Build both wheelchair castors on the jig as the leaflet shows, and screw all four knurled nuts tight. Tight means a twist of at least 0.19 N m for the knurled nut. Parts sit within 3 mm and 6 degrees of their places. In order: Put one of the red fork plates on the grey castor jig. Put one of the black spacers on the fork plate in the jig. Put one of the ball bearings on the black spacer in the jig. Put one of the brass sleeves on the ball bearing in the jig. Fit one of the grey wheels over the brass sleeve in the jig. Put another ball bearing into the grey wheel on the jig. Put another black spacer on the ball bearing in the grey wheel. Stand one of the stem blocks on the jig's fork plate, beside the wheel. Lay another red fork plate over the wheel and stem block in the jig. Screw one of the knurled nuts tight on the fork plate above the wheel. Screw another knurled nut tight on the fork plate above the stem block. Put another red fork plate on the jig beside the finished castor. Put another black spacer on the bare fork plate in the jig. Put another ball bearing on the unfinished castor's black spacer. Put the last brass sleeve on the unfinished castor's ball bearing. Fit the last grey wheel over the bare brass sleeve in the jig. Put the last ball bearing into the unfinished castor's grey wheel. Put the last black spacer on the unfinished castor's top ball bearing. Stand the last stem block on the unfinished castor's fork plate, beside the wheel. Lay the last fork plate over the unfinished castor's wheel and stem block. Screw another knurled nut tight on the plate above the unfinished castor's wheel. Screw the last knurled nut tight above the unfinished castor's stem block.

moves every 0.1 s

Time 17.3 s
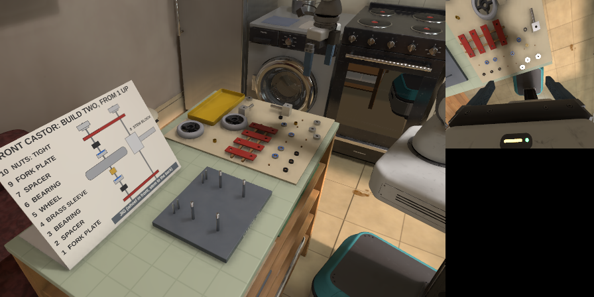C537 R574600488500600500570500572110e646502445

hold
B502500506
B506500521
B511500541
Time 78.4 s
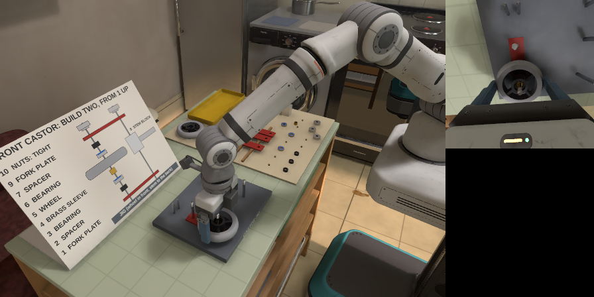C537 R498655381500600500551500586098e572549410

hold
R500500500500500500514
hold
hold
hold
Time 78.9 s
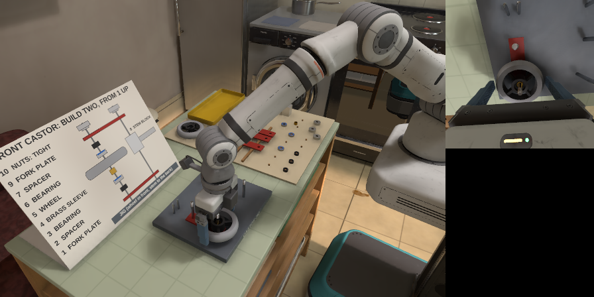C537 R498655381500600500551500586110e572549410

hold
hold
R500495500
R501488500
R501478500
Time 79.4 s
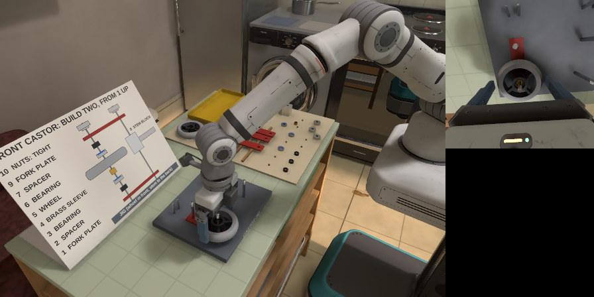C537 R498652381501600500551500586110e573548411

R501471501
R505469509
R514472524
R523480538
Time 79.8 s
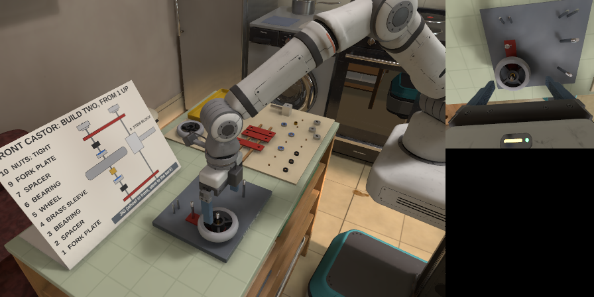C537 R502641387500600500551500586110e578540414

R527489546
R528496549
R528497549
R529497549
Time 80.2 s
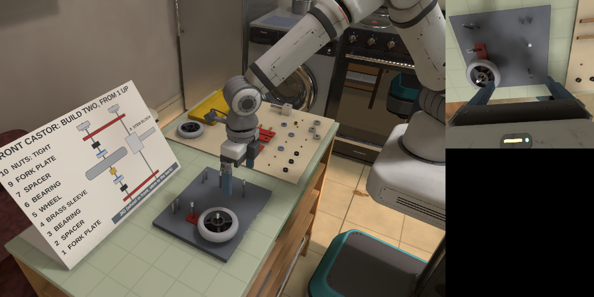C537 R513639407500600500551500586110e586528424

R530499549
R530503549
R530506547
R530507546501500500460
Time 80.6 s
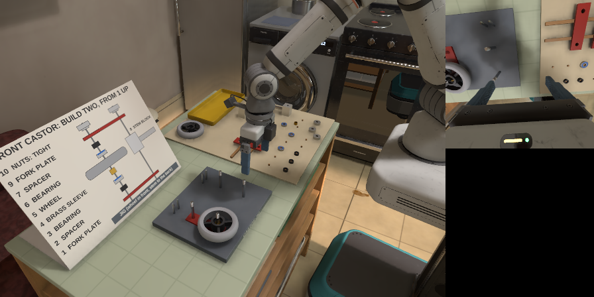C537 R525640427500600500551500586110e593520434

R530507547501500500460
R529506549501500500460
R528506550
R528505550500501499460
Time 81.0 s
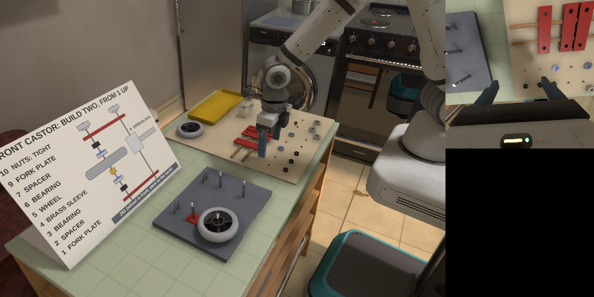C537 R537643447500600500551500586087e599516443

R528505550500501499460
R529505549500500500460
R531506547501499500463
R532506547
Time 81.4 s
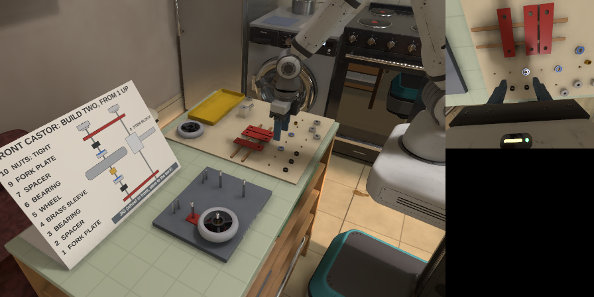C537 R549645467500600500551500586051e604514452

R530507547
R527508545
R523509541
R518510532
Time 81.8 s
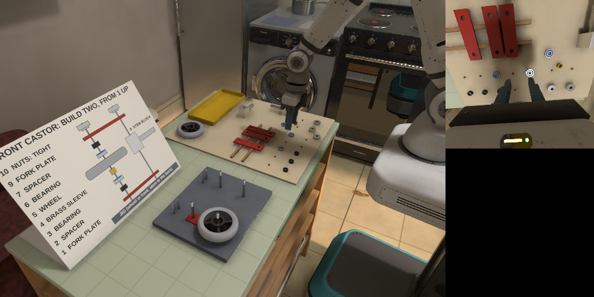C537 R559649484500600500551500586036e607513461

R511509522
R506506512
hold
R501500501
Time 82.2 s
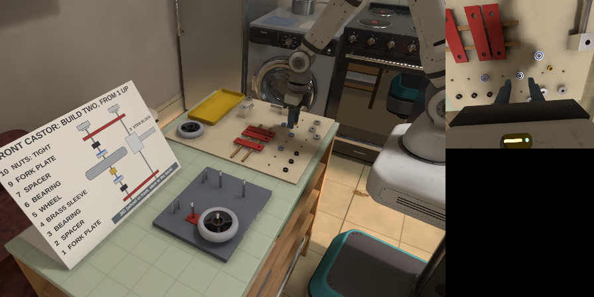C537 R561651489500600500551500586036e607514465

hold
hold
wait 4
R500504500
R500512500
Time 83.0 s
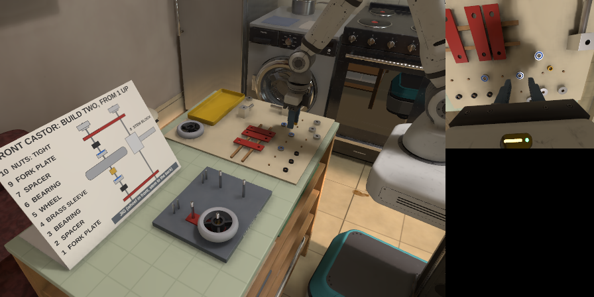C537 R561651489500600501551499586036e607515465

R500519500
R500520500
R500518500
R500514500
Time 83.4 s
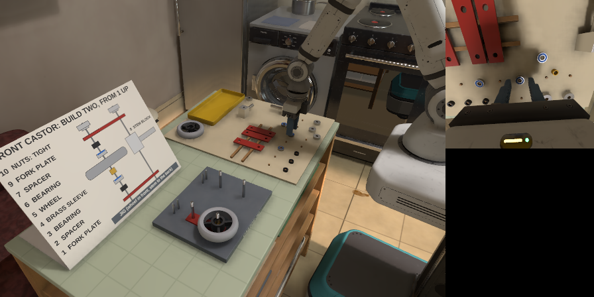C537 R561659489500600500551499586036e601519468

R500509500500501500474
R500504500
hold
hold
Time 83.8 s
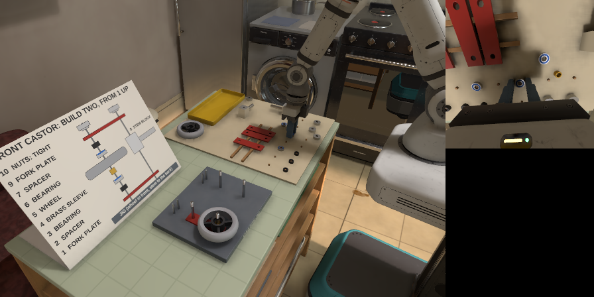C537 R561661489500600500551499586021e599520469

hold
hold
hold
hold
R501488499
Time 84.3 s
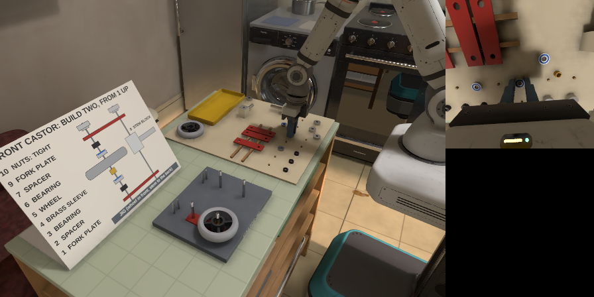C537 R561661489500600500551499586020e599520469

R500474498
R498460495
R495455490
R488459479
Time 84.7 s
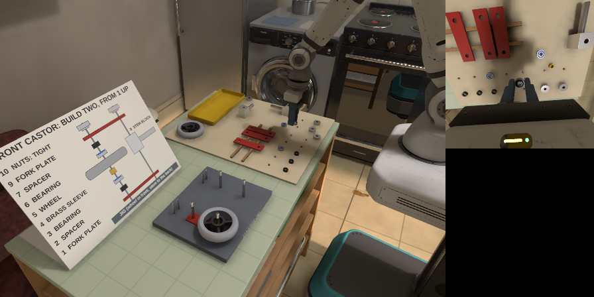C537 R560645486500600501551499586020e609513463

R481468467
R474483458
R471495454
R469500454
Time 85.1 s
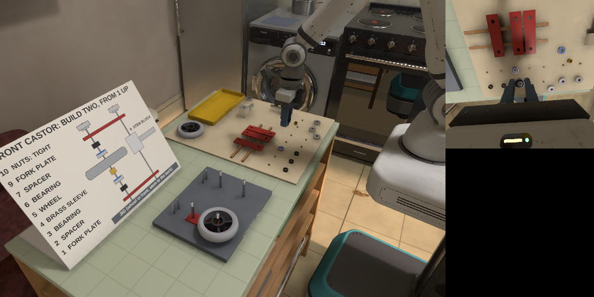C537 R550639469501600501551499586020e610511454

R468499453
R470499453
R472501453
R473501452
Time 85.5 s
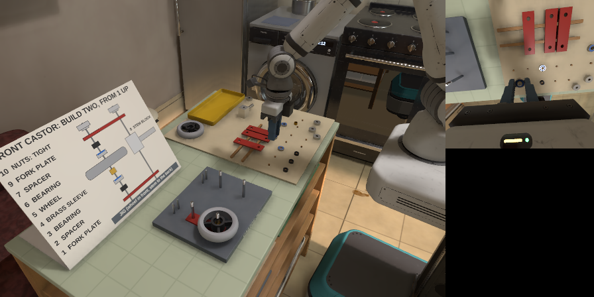C537 R538639450501600501551499586020e604513446

R472501451
R472500450
R471500450
R472500450
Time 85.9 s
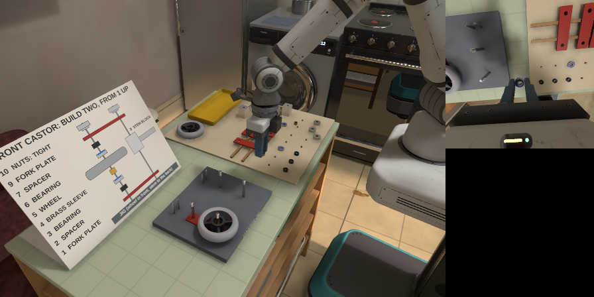C537 R526639429501600501551499586020e597518437

R472501451
R472500453
R472499454
R472499454
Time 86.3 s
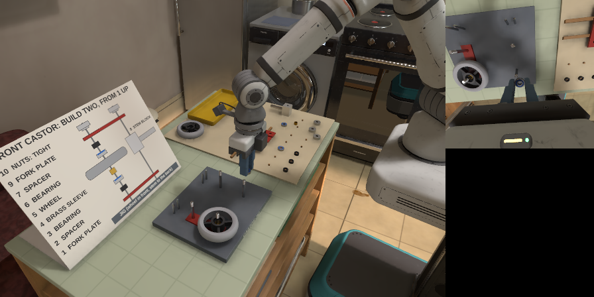C537 R515638410501600501551499586020e589524428

R472499453
R472499452
R473499453
R475503459
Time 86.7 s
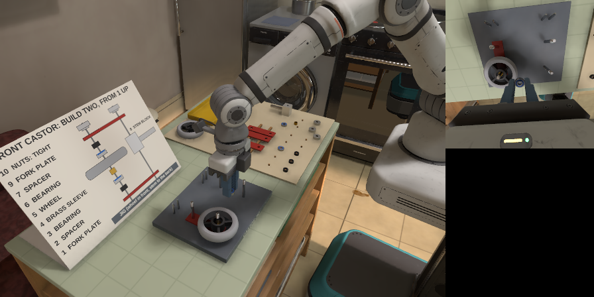C537 R504638390501600501551499586020e582533418

R478508466
R484510477
R490508486
R495504494
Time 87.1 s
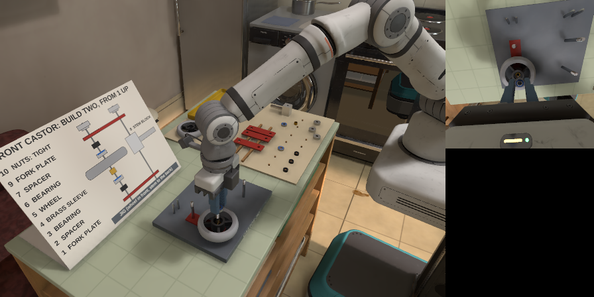C537 R499642382501600501551499586020e576542412

hold
hold
R501499500
hold
hold
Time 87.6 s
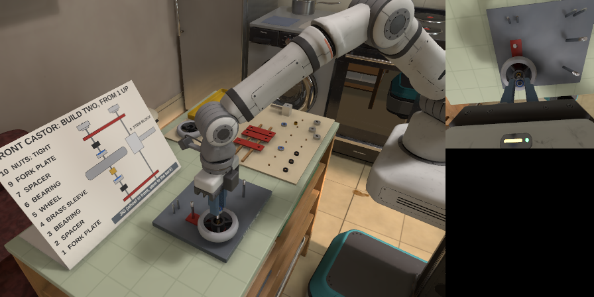C537 R498642381500600500551499586020e576542412

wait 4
R499501500
R498502499
R498504499
R499505499
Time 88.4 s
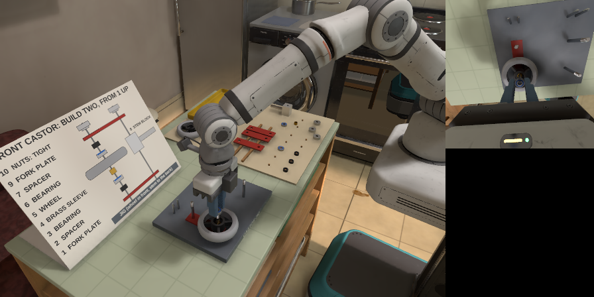C537 R498643381500600500551499586020e576543412

R500506500
R500506500
R501506500
R500506500
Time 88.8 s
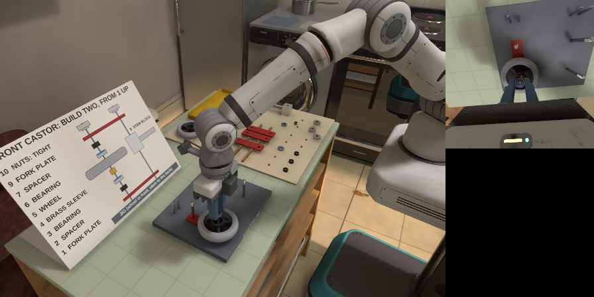C537 R498645381500600500551499586020e575544411

R500505500
R500505500
R500505500
R500506500
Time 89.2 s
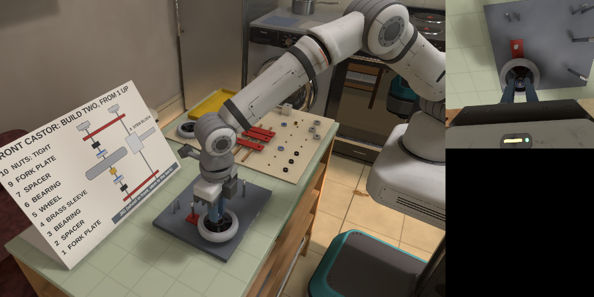C537 R498648381500600500551499586020e574545411

R500505500
R500505500
R500505500
R500506500
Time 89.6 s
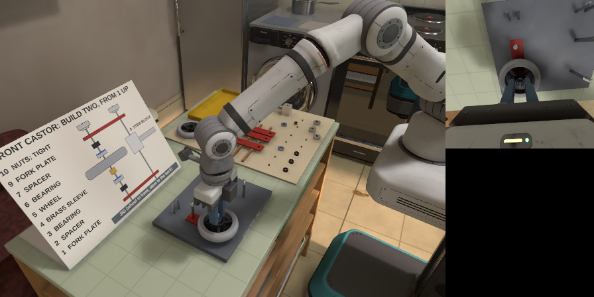C537 R498650381500600500551499586020e574546411

R500505500
hold
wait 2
R500500500500500500514
hold
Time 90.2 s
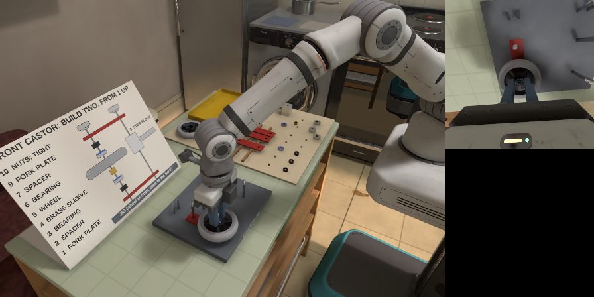C537 R498651381500600500551499586020e573547411

hold
hold
hold
hold
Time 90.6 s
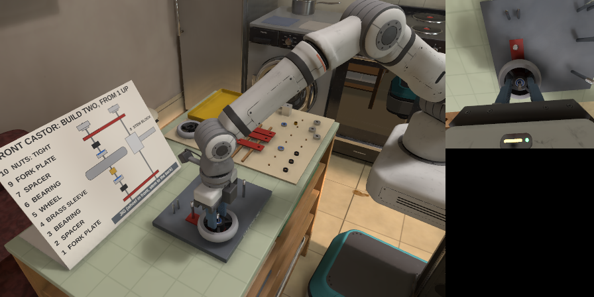C537 R498651381500600500551499586034e573547411

R500491500
R499476499
R506468507500501500500
R519473522500505500500
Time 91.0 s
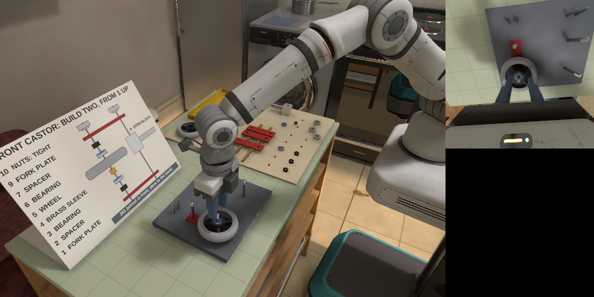C537 R499642383500600501552499585034e576543412

R531484536500508500500
R537493542500509500500
R537499543500508500500
R535501543500509500500
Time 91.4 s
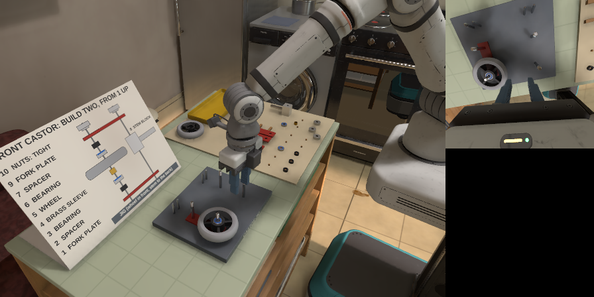C537 R513640400500600500562500578034e585529421

R534500544500509500500
R534500545500509499500
R535501545501509499500
R535504545501509499500
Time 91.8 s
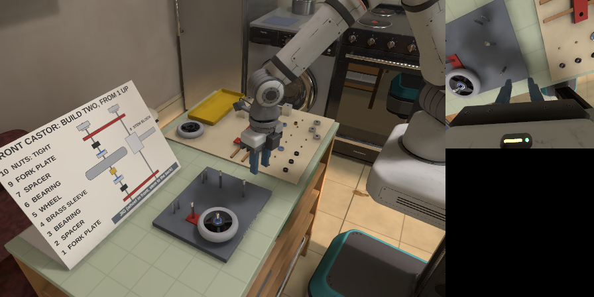C537 R527640418500600500572500570034e594520430

R536506544500509500496
R536508544500509500500
R537508544501509500500
R536509545501509499500
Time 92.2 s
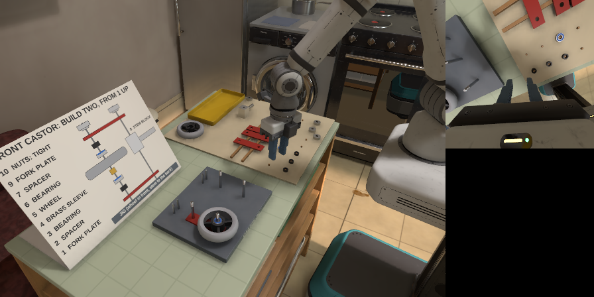C537 R542643436500600500580500560030e602514438

R536509545500509499500
R536510544500509500500
R534510540501508500500
R529511536501505500500
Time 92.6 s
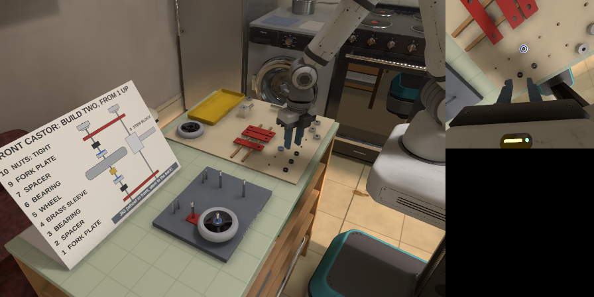C537 R556647454500600500587500550030e607512447

R521511529
R514509520
R508505511
hold
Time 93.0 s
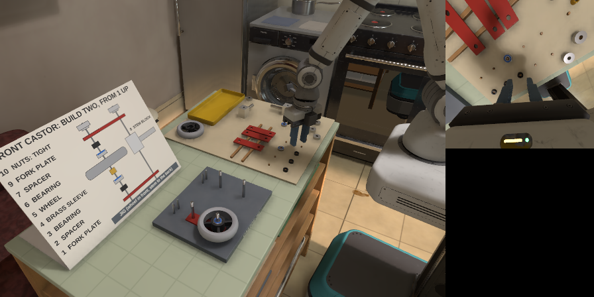C537 R561651461500600500587500549030e608512451

hold
R500500500
hold
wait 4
R500504500
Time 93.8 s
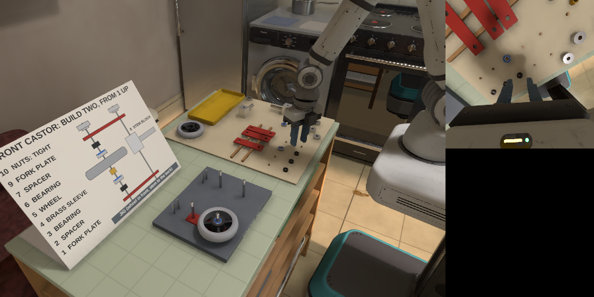C537 R561651461500600500587500549030e607512451

R500512500
R500519500
R500521500
R500519500
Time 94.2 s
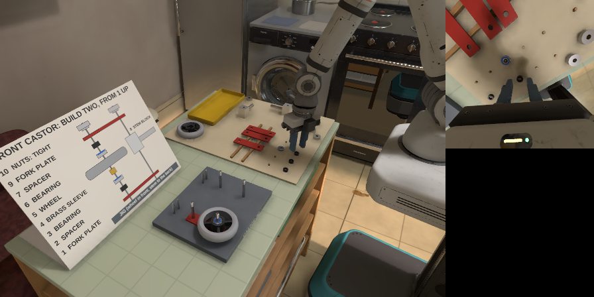C537 R561657461500600500587500549030e602515452

R500515499
R500510499500500500477
hold
hold
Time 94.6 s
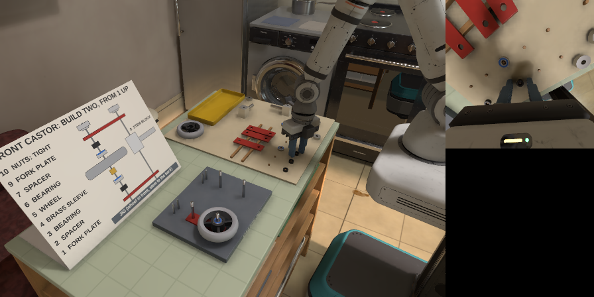C537 R561662461500600500587500549029e598518453

hold
hold
hold
hold
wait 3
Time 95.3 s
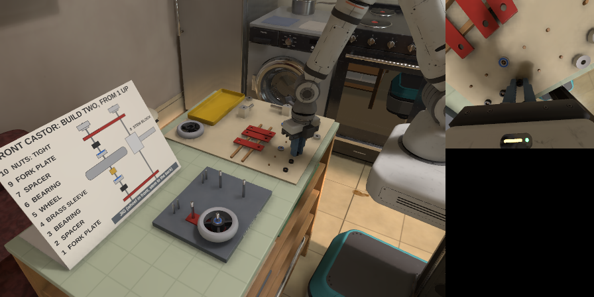C537 R561662461500600500587500549014e598518453

R500489500
R499476499500498500500
R498461497500496500500
R494455492500493500500
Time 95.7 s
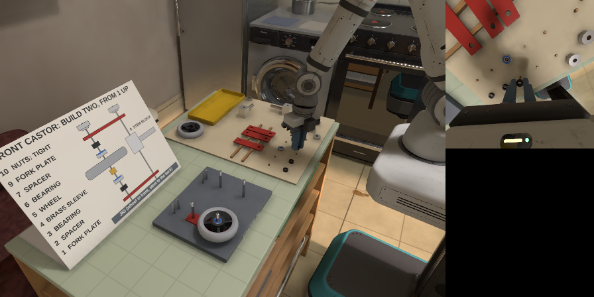C537 R561653460500600500586500552014e605513451

R484458481500491499500
R475467470500490499500
R469481462500491500500
R467491459499492500500
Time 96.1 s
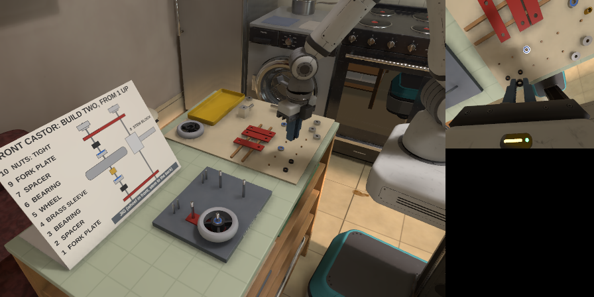C537 R552639450500600501578499562014e612509445

R466497457499493500500
R464499456499493500500
R464500456500493500500
R464500458500493500500
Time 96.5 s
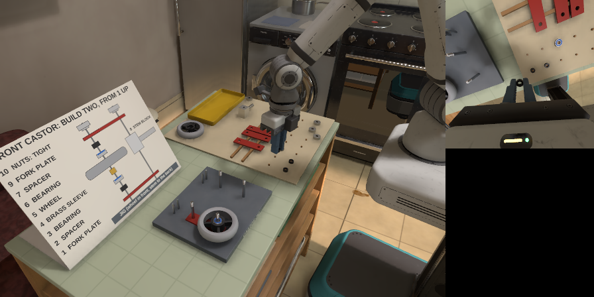C537 R538638432501600501572499570014e603514437

R466500457499492501500
R468500456499492501500
R470501456499493501500
R470501457500493500500
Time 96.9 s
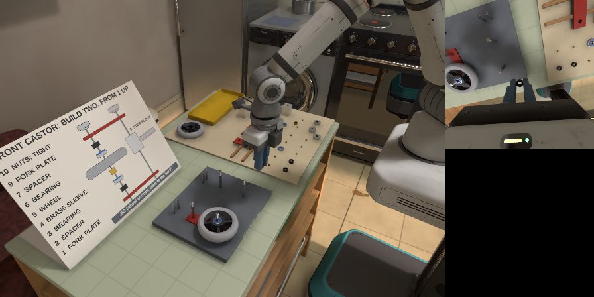C537 R525638414500600501564499577014e594520429

R468500457500493500500
R466498456500492500500
R465500456499492500500
R465503458499493501500
